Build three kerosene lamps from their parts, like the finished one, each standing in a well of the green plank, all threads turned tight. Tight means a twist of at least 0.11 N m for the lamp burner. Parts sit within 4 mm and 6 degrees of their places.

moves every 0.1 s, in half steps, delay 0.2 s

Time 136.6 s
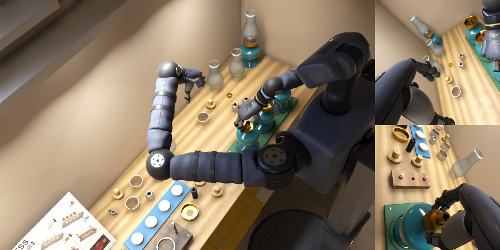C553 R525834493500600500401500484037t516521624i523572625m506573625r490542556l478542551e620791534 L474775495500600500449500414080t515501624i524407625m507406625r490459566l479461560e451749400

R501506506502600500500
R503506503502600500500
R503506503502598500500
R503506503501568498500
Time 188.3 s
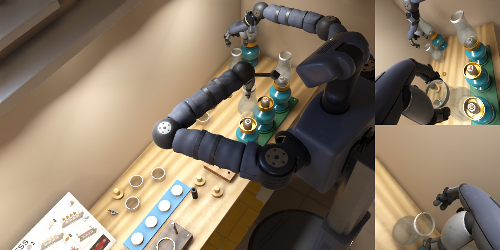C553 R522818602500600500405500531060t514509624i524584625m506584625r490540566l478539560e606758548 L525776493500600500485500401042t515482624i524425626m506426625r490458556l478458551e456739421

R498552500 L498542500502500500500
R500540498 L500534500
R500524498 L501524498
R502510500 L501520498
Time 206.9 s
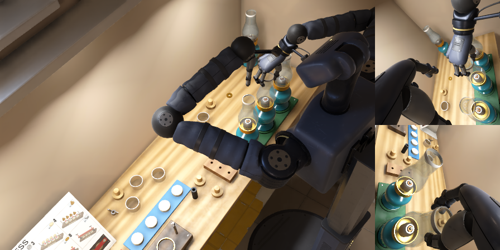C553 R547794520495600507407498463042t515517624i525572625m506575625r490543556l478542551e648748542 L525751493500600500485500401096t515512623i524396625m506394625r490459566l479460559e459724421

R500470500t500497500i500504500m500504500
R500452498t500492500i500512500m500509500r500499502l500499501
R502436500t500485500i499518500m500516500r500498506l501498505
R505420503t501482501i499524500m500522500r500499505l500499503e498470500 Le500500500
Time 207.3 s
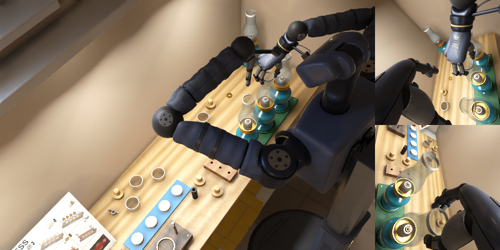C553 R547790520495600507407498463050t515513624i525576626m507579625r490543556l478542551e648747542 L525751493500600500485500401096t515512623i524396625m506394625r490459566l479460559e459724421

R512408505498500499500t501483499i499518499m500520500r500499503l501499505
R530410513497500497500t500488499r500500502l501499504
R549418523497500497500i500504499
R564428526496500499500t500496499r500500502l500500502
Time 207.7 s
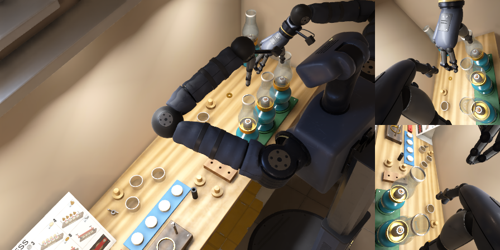C553 R549771521496600506407498463095t515493624i524602626m507603626r490541561l478540556e648741543 L525751493500600500485500401096t515512623i524396625m506394625r490459566l479460559e459724421

R573438522r500500502
R579450502497500497500i500503499l500500501
R571458477r500500502
R536472442497500497500
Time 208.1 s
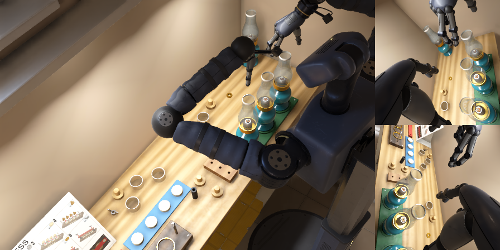C553 R563756525497600504407498463096t515487623i524604625m507606625r490541564l479539559e657739538 L525751493500600500485500401096t515512623i524396625m506394625r490459566l479460559e459724421

R499486416
R474496418497500497500r500499501
R466498434e458478524
R470500452496500499500
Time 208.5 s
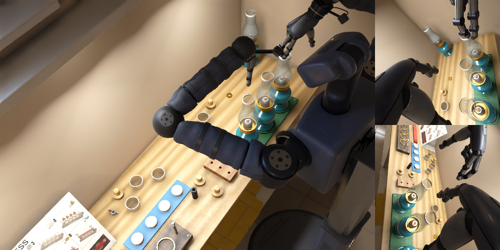C553 R569750511498600503407499463096t515487623i524606624m507606625r490541565l479539559e662738535 L525751492500600500485500401096t515512623i524396625m506394625r490459566l479460559e459724421

R480500466496500499500
R491500480
hold
hold
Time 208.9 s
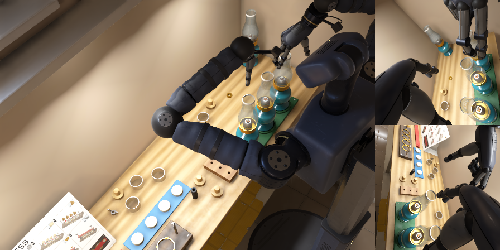C553 R564750502500600500407500463096t515487623i524606624m507606625r490540566l479539559e653734539 L525751493500600500485500401096t515512623i524396625m506394625r490459566l479460559e459725421

hold
hold
hold
hold
R500500500
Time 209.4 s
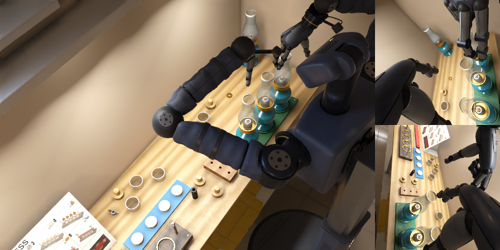C553 R564750501500600500407500463096t515487623i524606624m507606625r490540566l479539559e653734540 L525751493500600500485500401096t515512623i524396625m506394625r490459566l479460559e459725421

hold
hold
hold
hold
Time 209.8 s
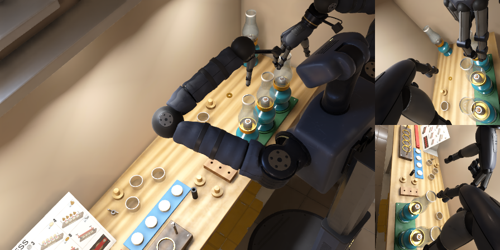C553 R564750501500600500407500463096t515487623i524606624m507606625r490540566l479539559e653734540 L525751493500600500485500401096t515512623i524396625m506394625r490459566l479460559e459725421

hold
hold
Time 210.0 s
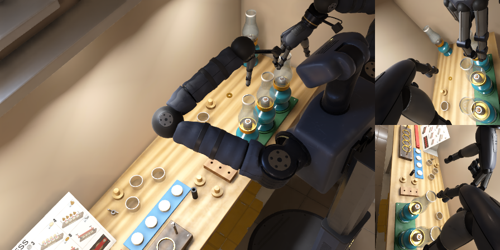C553 R564750501500600500407500463096t515487623i524606624m507606625r490540566l479539559e653734540 L525751493500600500485500401096t515512623i524396625m506394625r490459566l479460559e459725421

hold
hold
hold
hold
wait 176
done
